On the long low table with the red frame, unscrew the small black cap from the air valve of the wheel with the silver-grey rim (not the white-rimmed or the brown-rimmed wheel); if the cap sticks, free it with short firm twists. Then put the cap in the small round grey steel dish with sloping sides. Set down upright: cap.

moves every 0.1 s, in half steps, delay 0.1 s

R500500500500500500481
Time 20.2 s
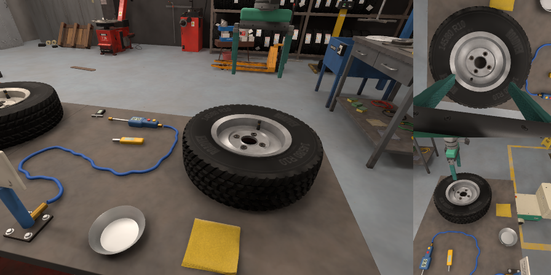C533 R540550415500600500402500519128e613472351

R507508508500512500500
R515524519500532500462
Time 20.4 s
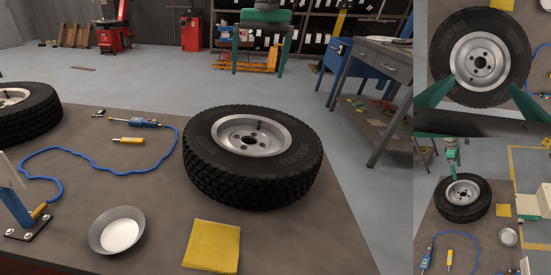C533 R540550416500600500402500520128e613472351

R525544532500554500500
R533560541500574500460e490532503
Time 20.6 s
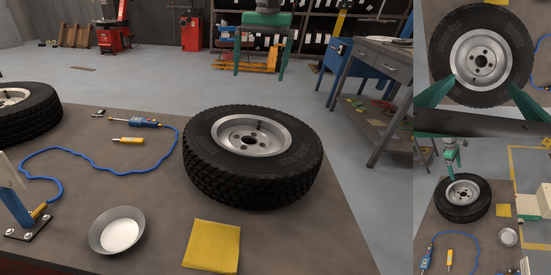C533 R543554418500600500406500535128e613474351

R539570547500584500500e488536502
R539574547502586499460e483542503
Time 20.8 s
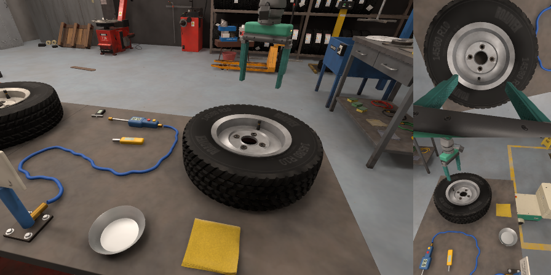C533 R547561423500600499421500562098e611478352

R533580541502586499465e482546501
R526586533502586499460e479550500
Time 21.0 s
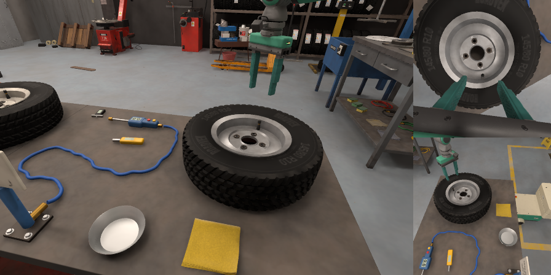C533 R551569428500600499446501584059e609482352

R518580524502584499500e478546499
R512568514502584499500e483538498
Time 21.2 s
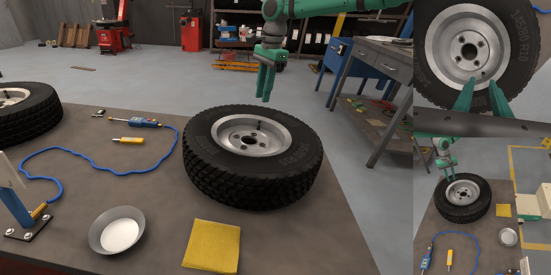C533 R553579431500600499476501597033e606488352

R507550508502576499500e489528497
R503534505503560501500e495518499
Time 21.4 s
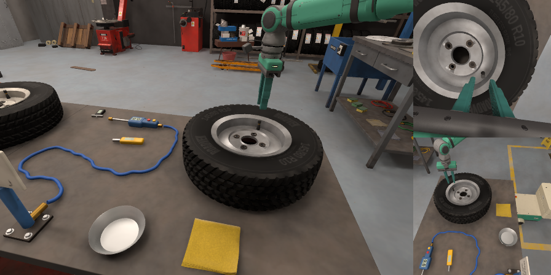C533 R554586432500600499507501600033e603493352

R500518504503538501500
hold
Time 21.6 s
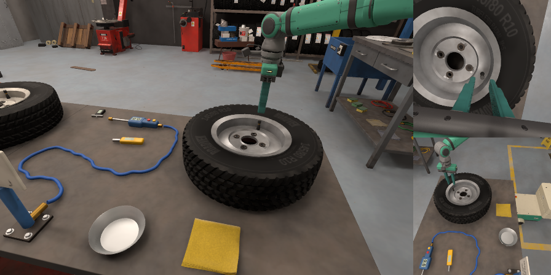C533 R554589433500600500527500596033e602495352

hold
hold
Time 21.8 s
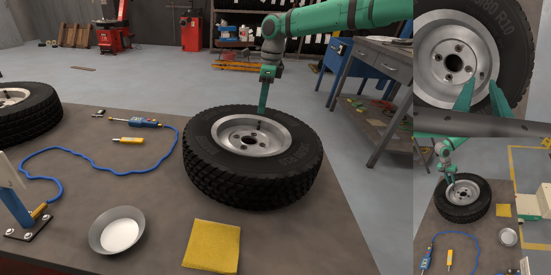C533 R554589433500600500530500595033e602495352

R500502500500502500484
R502514499500512500500
R502526499500522500500
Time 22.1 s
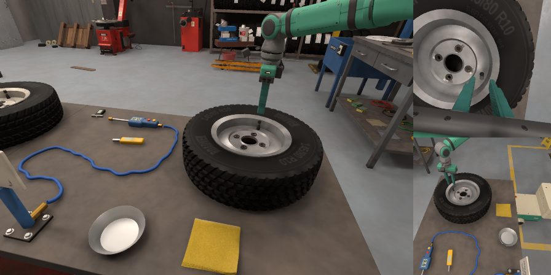C533 R555589433500600500531500595033e602495352

R502536499500526500500
R502538499500528500500
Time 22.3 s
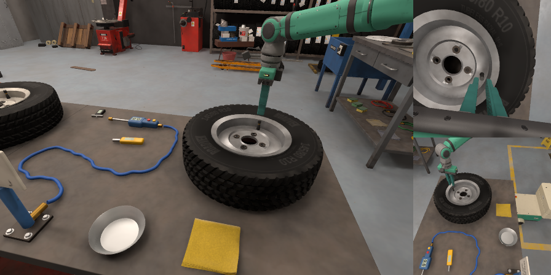C533 R555592433500600500539500592017e602497351

R502534499500528500500
R500526500500528500500
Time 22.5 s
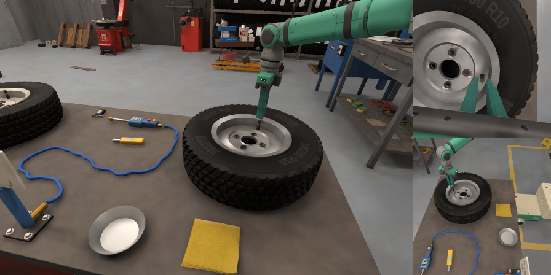C533 R555597433500600500548500588017e601500351

R501516502500528500500
R500510500500526500500
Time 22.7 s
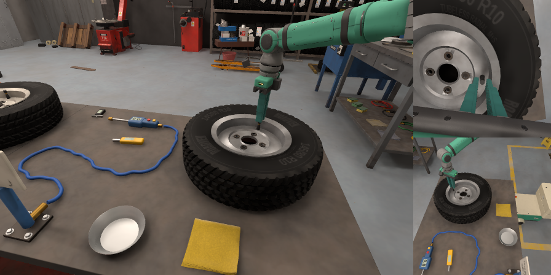C533 R555600433500600500557500582017e599502351

R498506501500516500500
hold
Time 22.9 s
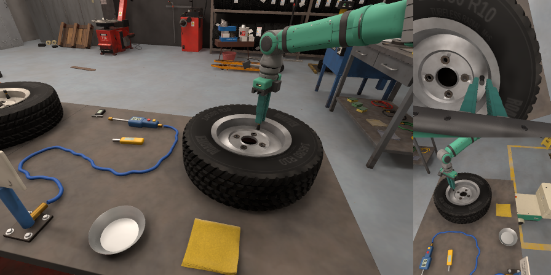C533 R555601433500600500565500576017e599503351

R500500500
hold
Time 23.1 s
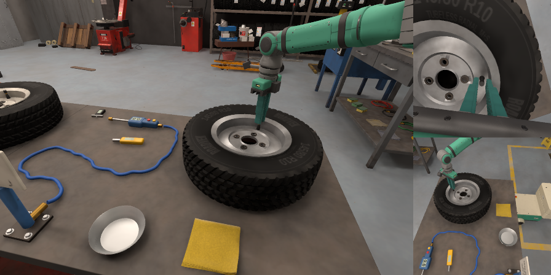C533 R555601433500600500567501574017e598503350

R500498500502500499482
hold
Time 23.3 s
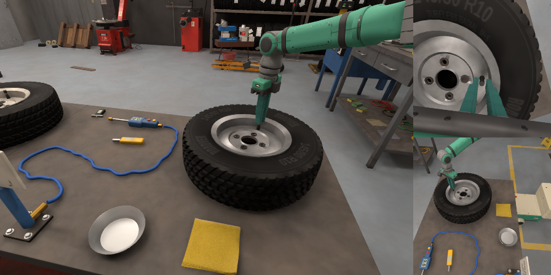C533 R555601433500600500567500574017e598503350

R501500502500500500500
hold
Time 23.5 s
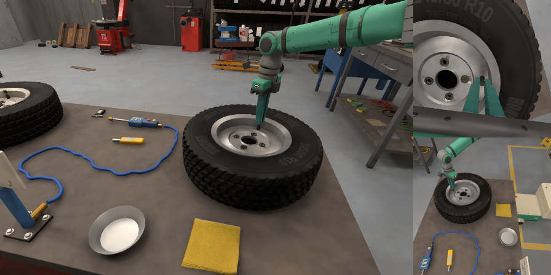C533 R555601433500600501567500574011e599503351

R500500500500492500500
R500500500500454500500e498494501
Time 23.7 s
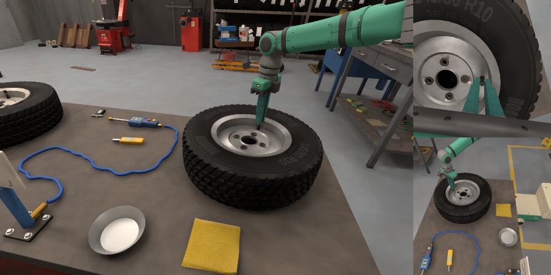C533 R555601433500600500567500574011e599503351

R500498500500414500500e498494501
R500498500500396500500e498498501
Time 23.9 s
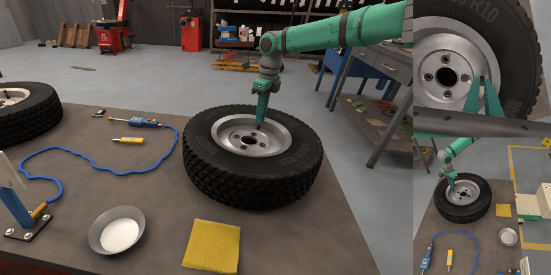C533 R555601433500600500555500583011e599502351

R500498500500392500500
R500498500500390500500
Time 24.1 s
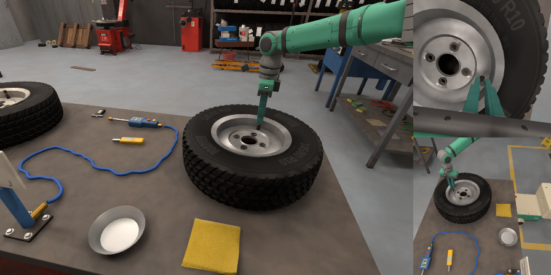C533 R555601433500600500519500598011e599502351

R500498500500392500500e498498501
R500498500500392500500e497496502
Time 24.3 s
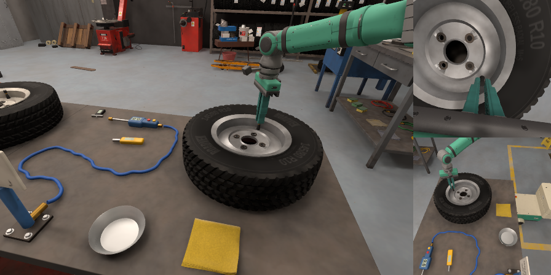C533 R555601433500600500477500597011e599503351

R500498500500392500500e497498499
R500498500500392500500e498500501
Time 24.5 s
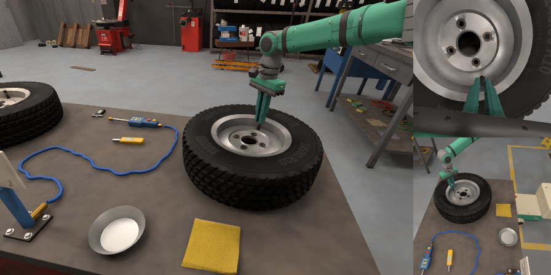C533 R555601433500600500440500580011e599502351

R500498500500392500500e498500501
R500498500500392500500e498500501
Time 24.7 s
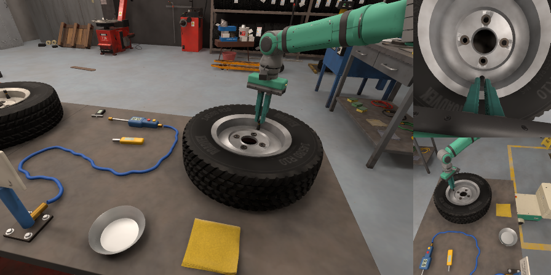C533 R555601433499600500413499550011e599502351

R502498499502392499500
R502498499502392499500
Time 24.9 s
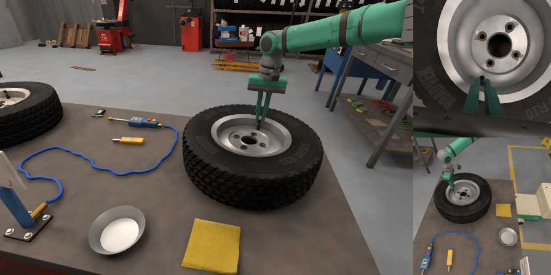C533 R555601433499600500401499511011e599502351

R502498499499390498500
R502498499499392498500e491496501
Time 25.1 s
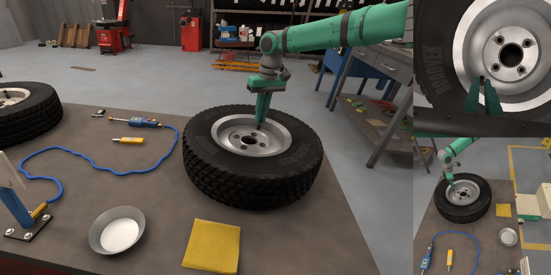C533 R555601433499600501405500470011e600503350

R502498499500392500500e497494502
R502498499500392500500e500498500
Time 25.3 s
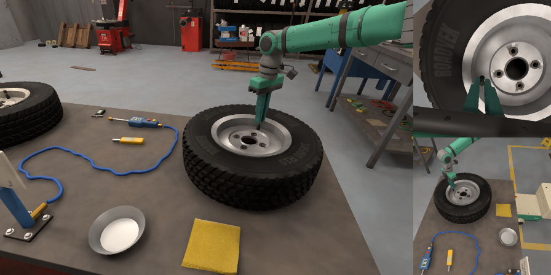C533 R555601433500600500425500434011e599503351

R502498499500392500500
R502498499502392499500
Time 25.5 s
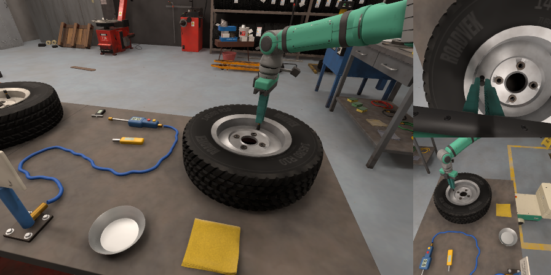C533 R555601433499600500458500409011e599503351

R503498501502392499500e498496501
R503498501499392498500e494494501
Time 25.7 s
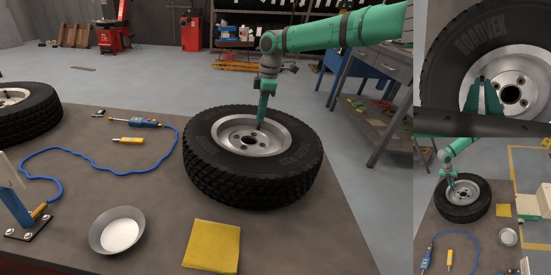C533 R555601433500600500498500400011e600503350

R503498501500392500500e498498501
R503498501500392500500e503500501
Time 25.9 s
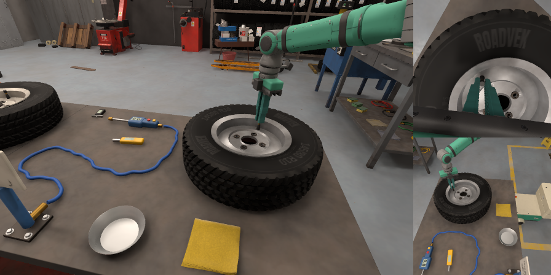C533 R555600433500600500538500408011e599503351

R501498502500392500500e502500499
R501498502502392499500e503498501
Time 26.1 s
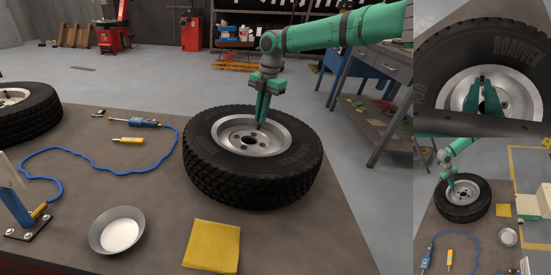C533 R555600433499600500572500431011e599503351

R501498502500392500500e503498501
R501498502500392500500e502500499
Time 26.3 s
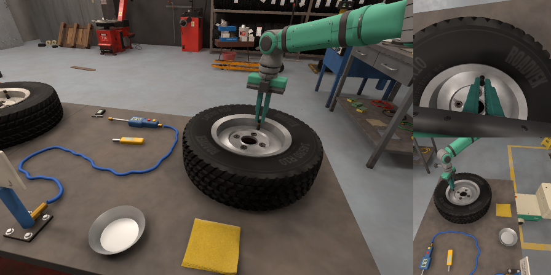C533 R555600433500600500594500466011e599503351

R501498502500398500500e503500501
R501498502500436500500
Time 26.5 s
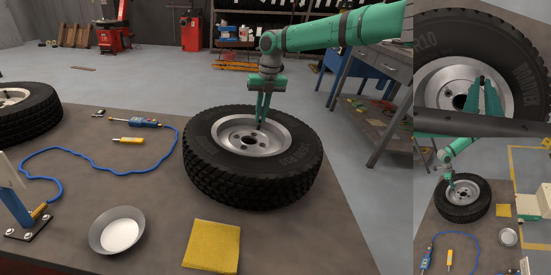C533 R555600433500600500600500506011e599503351

R500498500500478500514
R500498500500498500506
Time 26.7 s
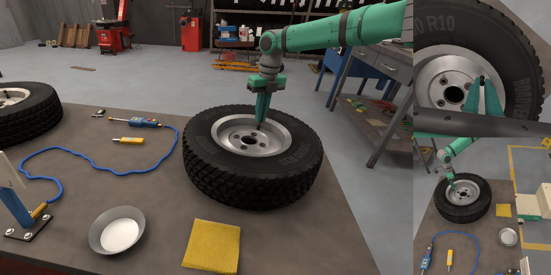C533 R555600433500600500594500533011e599503351

hold
hold
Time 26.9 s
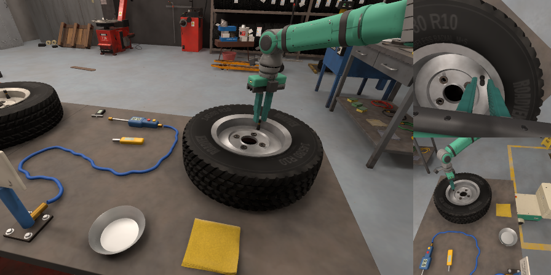C533 R555600433500600500594500534017e599503351

R500500500500508500500
R500500500500546500500
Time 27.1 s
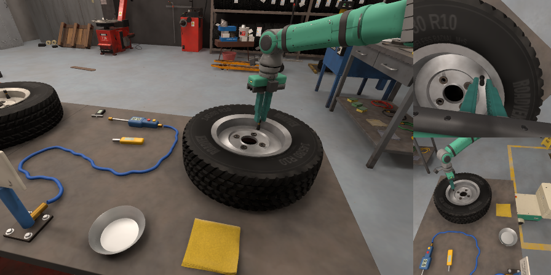C533 R555600433500600500594500534017e599503351

R500500500500588500500
R500500500500606500500e503496501
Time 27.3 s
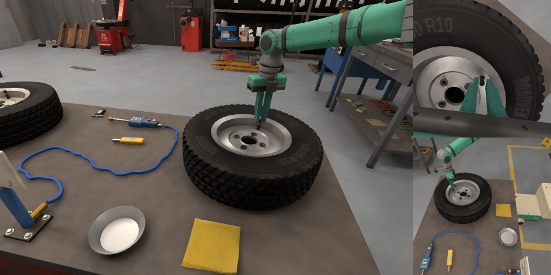C533 R555600433500600500598500520017e599503351

R500500500500602500500e501494502
R501500502500564500500
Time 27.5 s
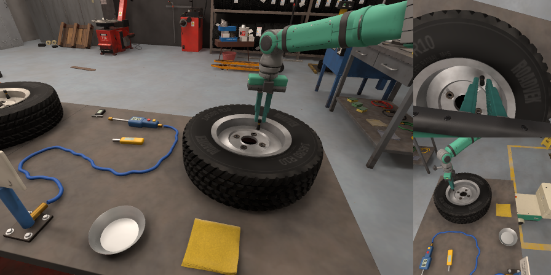C533 R555600433500600500598500480017e599503351

R500500500500522500500
hold
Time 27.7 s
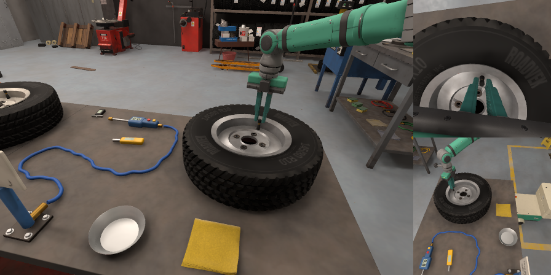C533 R555600433499600500589500454017e599503351

hold
R500500500500500500483
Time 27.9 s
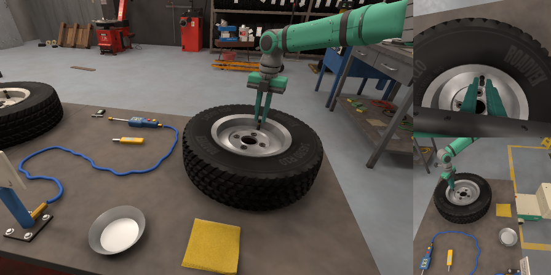C533 R555600433500600500588500453017e599503351

hold
hold
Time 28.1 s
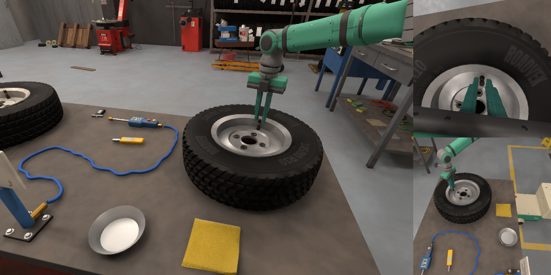C533 R555600433500600500588500453016e599503351

hold
R500500500500492500500
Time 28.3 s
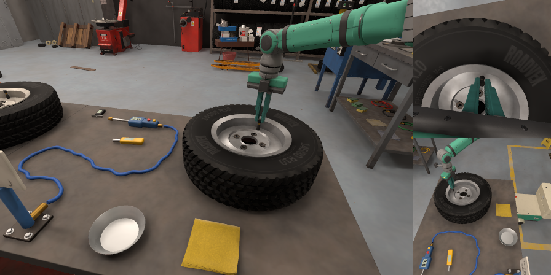C533 R555600433500600500588500453011e599503351

R500500500500452500500
R500500500500412500500
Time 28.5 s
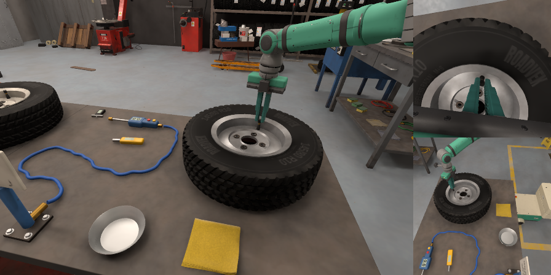C533 R555600433500600500589500455011e599503351

R500500500500394500500e503498501
R502500499500398500500e503494501
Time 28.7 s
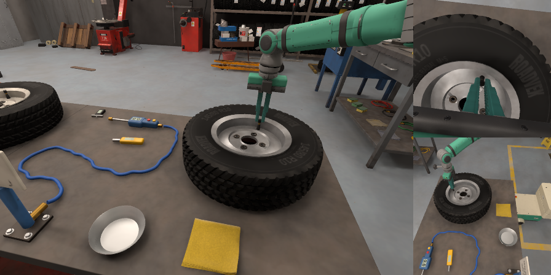C533 R555600433500600500599500486011e599503350

R502498499500438500500
R500496500500480500500
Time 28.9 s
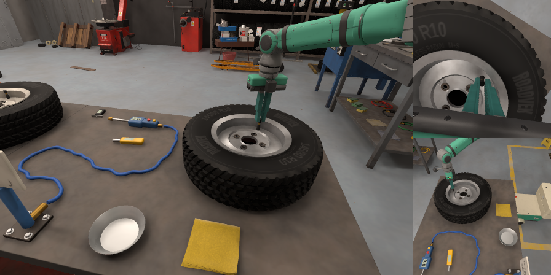C533 R555600433500600500597500525011e599502351

R500496500
R502496499500500500500
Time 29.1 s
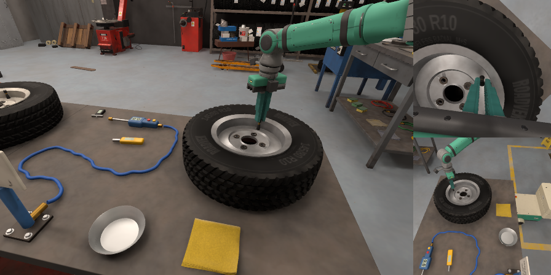C533 R555600433500600500594500534011e600502351

R503498501
R500498500
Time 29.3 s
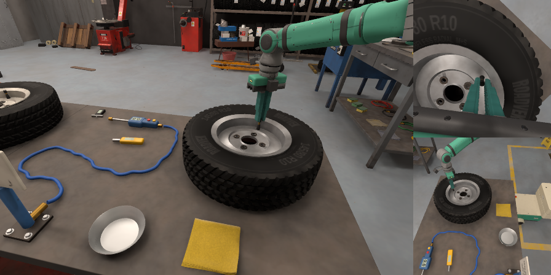C533 R555599433500600500594500534011e600502351

R499498498
R502486499
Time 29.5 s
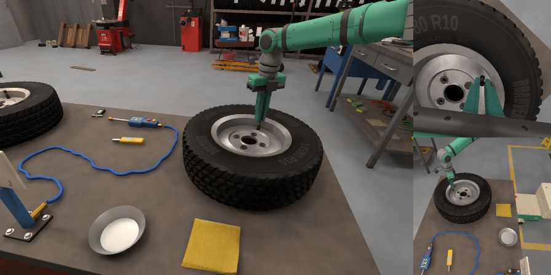C533 R555599433500600501594499534011e600502351

R499470498
R486456487
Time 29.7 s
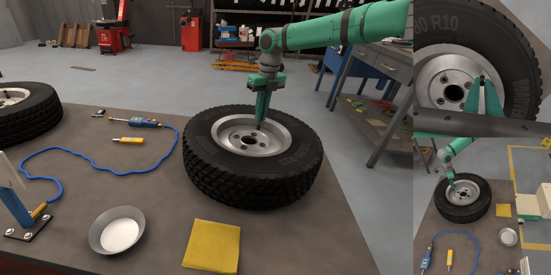C533 R555598433500600501594500534011e600501351

R469450470
R446458450e520468502
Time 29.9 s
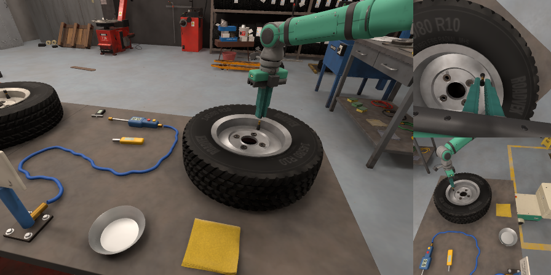C533 R554594432500600501594500533011e603499351

R426470436e506472503
R418484429e497482502
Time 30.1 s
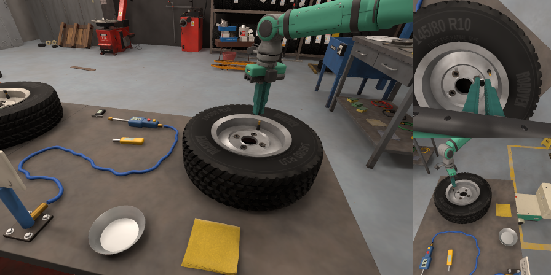C533 R549589427500600501594500534011e606495351

R420490428e489492502
R420496428e483496503
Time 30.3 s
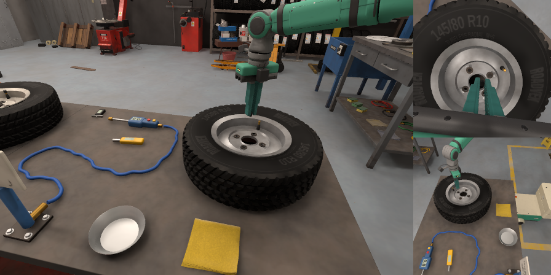C533 R540587419500600501594499534011e606493352

R420498428e476496502
R419500427e471498503
